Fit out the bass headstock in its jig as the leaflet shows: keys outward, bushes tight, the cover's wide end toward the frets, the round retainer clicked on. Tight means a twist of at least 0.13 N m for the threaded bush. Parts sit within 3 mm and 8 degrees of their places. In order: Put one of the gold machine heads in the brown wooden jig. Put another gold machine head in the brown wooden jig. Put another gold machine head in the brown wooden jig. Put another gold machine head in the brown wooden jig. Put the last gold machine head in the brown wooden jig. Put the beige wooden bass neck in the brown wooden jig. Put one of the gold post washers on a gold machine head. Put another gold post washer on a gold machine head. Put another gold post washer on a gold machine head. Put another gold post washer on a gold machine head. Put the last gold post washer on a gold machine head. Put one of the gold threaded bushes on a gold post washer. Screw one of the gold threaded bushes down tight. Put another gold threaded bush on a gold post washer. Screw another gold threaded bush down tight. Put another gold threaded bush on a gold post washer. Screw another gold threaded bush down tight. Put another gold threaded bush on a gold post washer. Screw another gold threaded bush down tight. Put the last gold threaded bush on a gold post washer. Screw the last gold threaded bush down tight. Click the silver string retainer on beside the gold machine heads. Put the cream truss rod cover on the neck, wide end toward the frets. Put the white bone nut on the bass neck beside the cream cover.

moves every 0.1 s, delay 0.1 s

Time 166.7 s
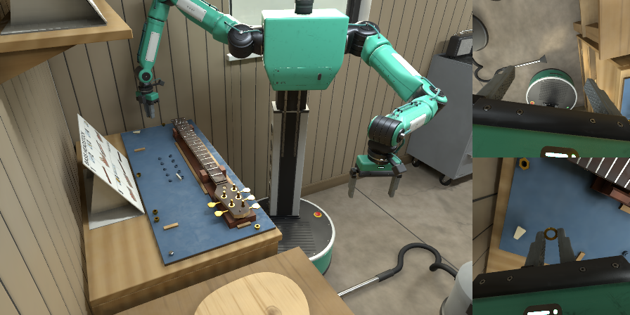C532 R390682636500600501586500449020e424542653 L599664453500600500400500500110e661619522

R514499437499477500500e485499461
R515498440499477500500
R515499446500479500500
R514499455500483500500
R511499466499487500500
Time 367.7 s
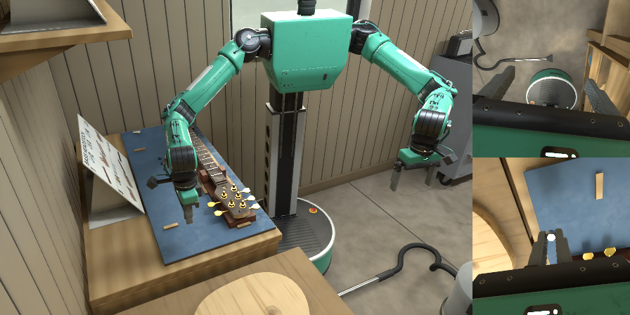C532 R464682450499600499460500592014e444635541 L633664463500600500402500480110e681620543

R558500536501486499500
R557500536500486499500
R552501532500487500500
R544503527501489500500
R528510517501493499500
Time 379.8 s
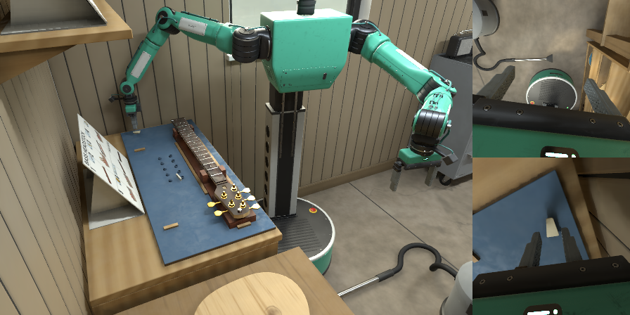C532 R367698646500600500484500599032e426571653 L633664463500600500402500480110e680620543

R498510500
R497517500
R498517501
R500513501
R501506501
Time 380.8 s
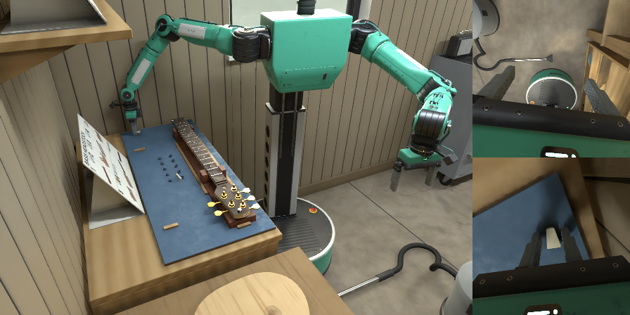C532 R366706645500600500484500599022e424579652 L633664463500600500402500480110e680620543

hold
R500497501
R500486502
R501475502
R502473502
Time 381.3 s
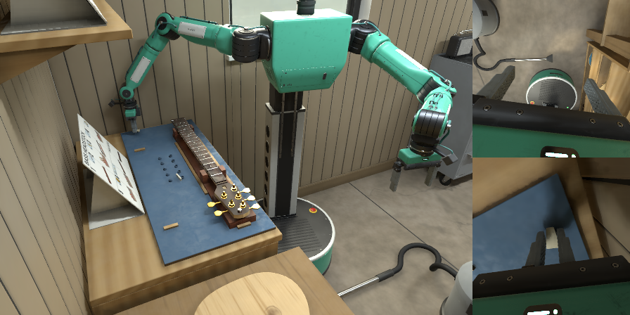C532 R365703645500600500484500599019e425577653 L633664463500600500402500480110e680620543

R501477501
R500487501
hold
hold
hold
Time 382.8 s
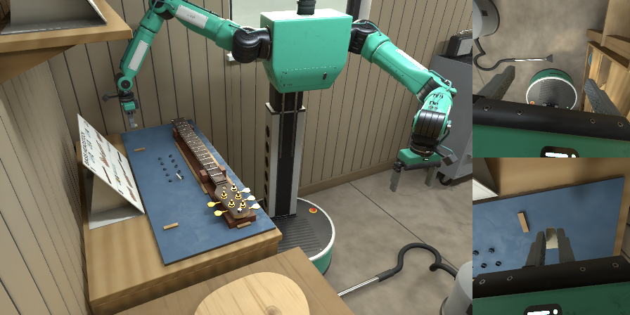C532 R374682613500600501456499590019e424553640 L633664463500600500402500480110e680620543

R520499448499485500500
R517498459499488500500
R514499469500491500500
R509499481500494500500
R507499488499496500500
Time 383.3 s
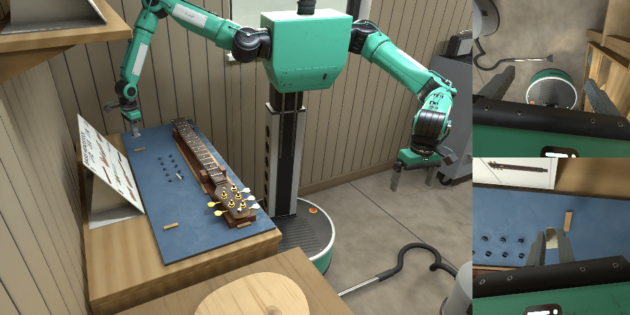C532 R383682591500600500437499578019e420550626 L633664463500600500402500480110e680620543

R508498486499495500500
R512499479500493500500
R519499467500489500500
R525499458500486500500
R529499456500485500500
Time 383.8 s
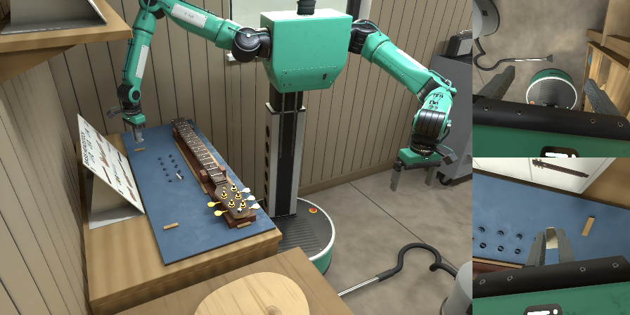C532 R390682576500600500425500567019e418549620 L633664463500600500402500480110e680620543

R530499458499485500500
R525498467499488500500
R519498478500492500500
R513499487500495500500
R510499491500496500500
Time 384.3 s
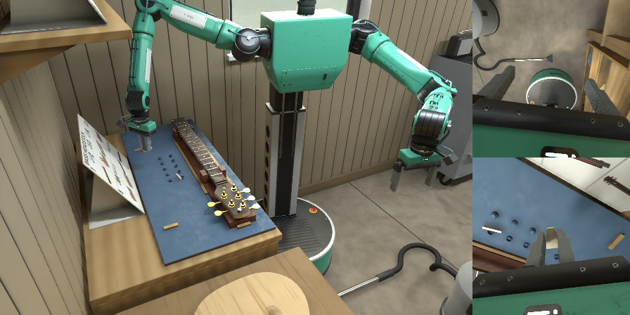C532 R404682558500600500413500549019e416549609 L633664463500600500402500480110e680620543

R513499486499495500500
R520499480499492500500
R530499471500488500500
R538499465500485500500
R540499464500485500500
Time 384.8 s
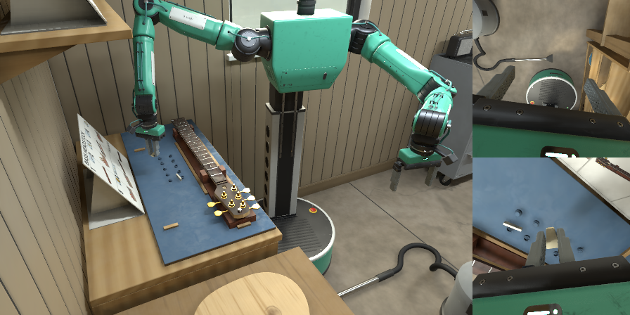C532 R413682548500600500407500537019e415552604 L633664463500600500402500480110e680620543

R538498469500486500500
R530498478499489500500
R522499486499493500500
R515499491500495500500
R513499493500496500500
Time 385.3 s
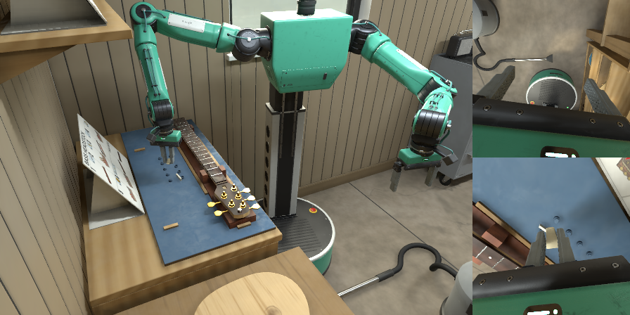C532 R431682534500600500401500515019e413559596 L633664463500600500402500480110e680620543

R519499489500494500500
R528499483500491500500
R539498477500488500500
R549498473500485500500
R556499472499484500500
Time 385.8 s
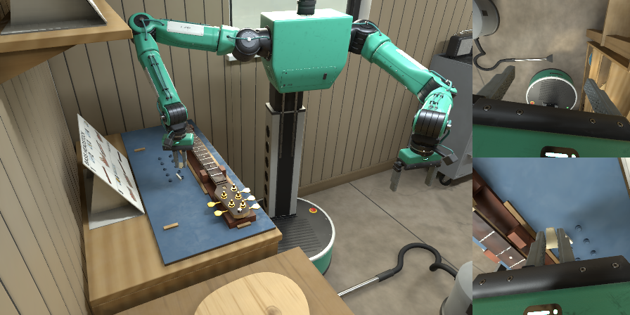C532 R447682524500600500400500497019e411568590 L633664463500600500402500480110e680620543

R559499472499483500500
R559499475500483500500
R559499477500484500500
R550503480499487500500
R540508485499490500500
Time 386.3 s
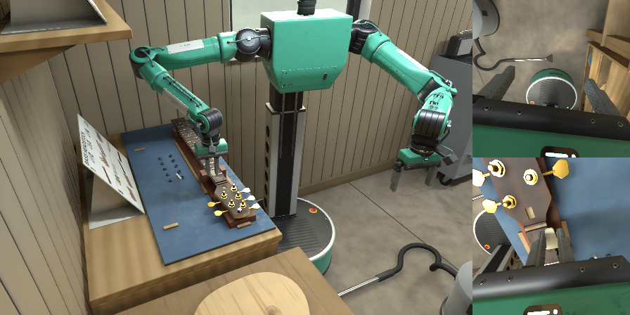C532 R478682510500600500406500467018e413594572 L633664463500600500402500480110e680620543

R522514492500494500500
R509518498
R501513502
hold
hold
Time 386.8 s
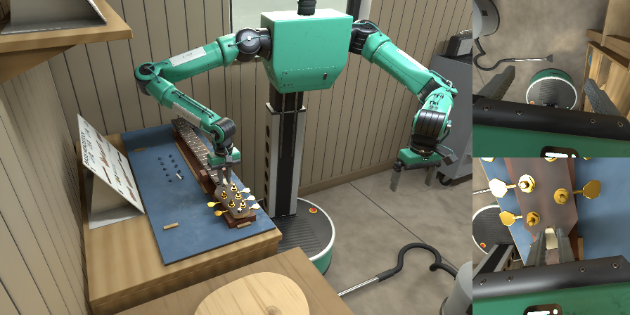C532 R486690507500600500408500460018e418607564 L633664463500600500402500480110e681620543

hold
R501504500500502500500
R501508500500504500500
R500509500500504500500
R500507501
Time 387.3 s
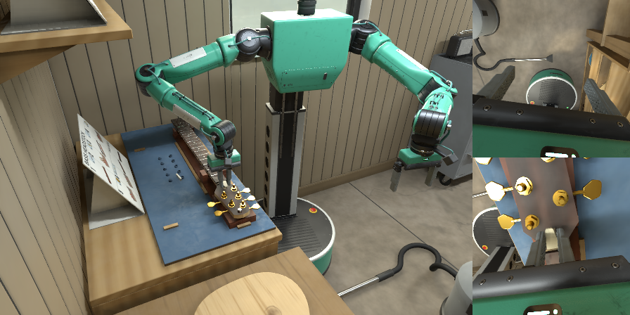C532 R487692507500600500407500464018e418608563 L633664463500600500402500480110e680620543

R501506502
R501505501
hold
R501504501
hold
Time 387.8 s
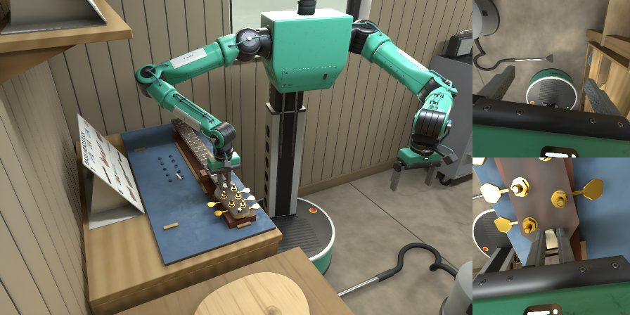C532 R486694507500600500406500465018e419609563 L633664463500600500402500480110e680620543

hold
R501502502
R500500503
R500500504
R500500504
R500501504
R500502503
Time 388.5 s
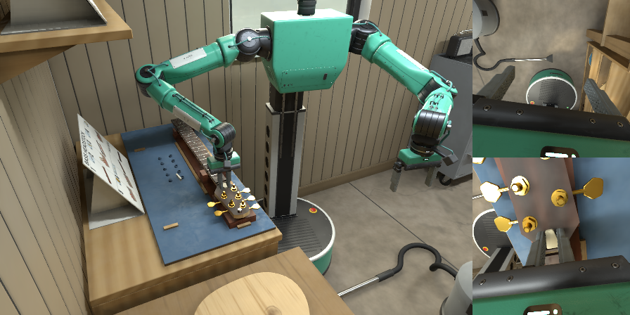C532 R486694507500600500407500465018e418609563 L633664463500600500402500480110e680620543

R500503502
R501503501
hold
hold
R501501501500500500514
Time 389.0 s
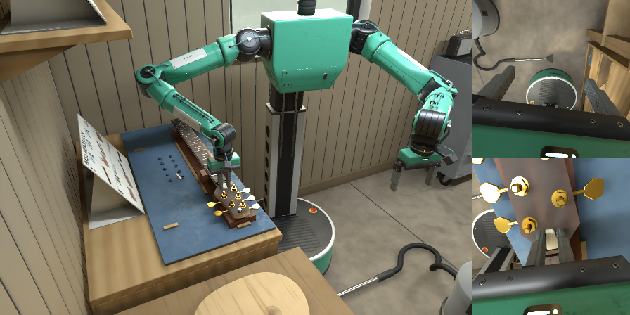C532 R486695507500600500406500465018e418609563 L633664463500600500402500480110e680620543

R501501501500500500509
hold
R500501501
R500494501
R500480501
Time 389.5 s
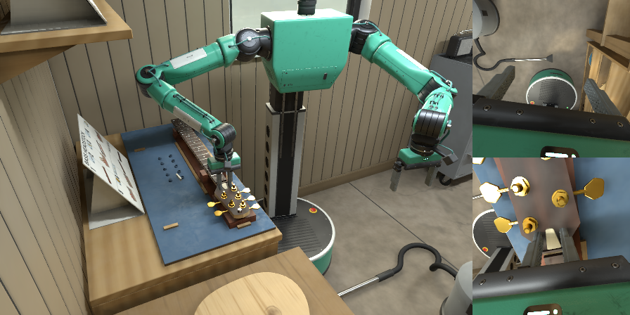C532 R486695507500600500406500465027e419609563 L633664463500600500402500480110e680620543

R497470504499499500500
R492468509
R489477511500499500500
R490489510
R489497510500498500500
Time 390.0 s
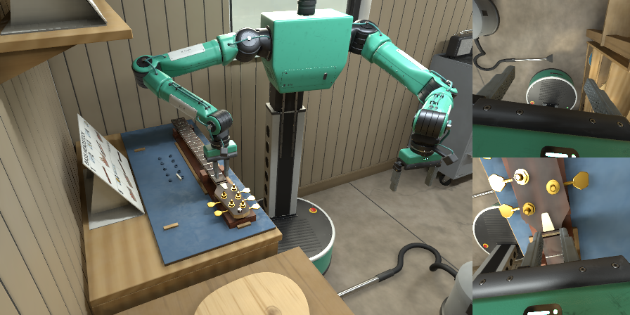C532 R483682509500600499407500463027e415600568 L633664463500600500402500480110e681620543

R484500514500497500500
R475500522500497500500
R464499531500496500500
R455499538500495500487
R452498540500494500500e499448534
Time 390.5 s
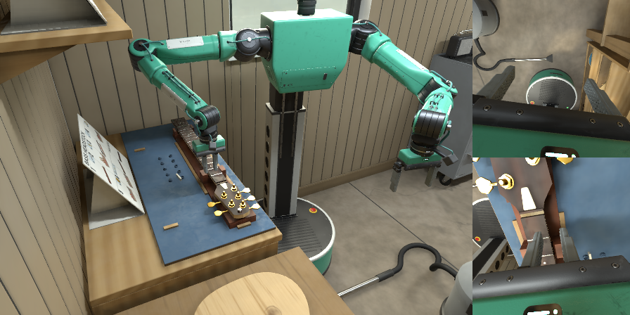C532 R470682519500600500409500458027e411585578 L633664463500600500402500480110e680620543

R451499541500494500500e503452533
R450499540500494500500
R454502537501494500500
R463508531501495500500
R473517523500497501500
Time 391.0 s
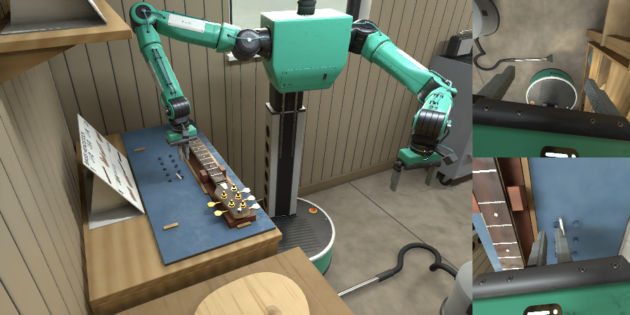C532 R445682537500600499414500449014e413558594 L633664463500600500402500480110e680620543

R486526512
R495530505
R500527502
R501518501500500500500
R501507502
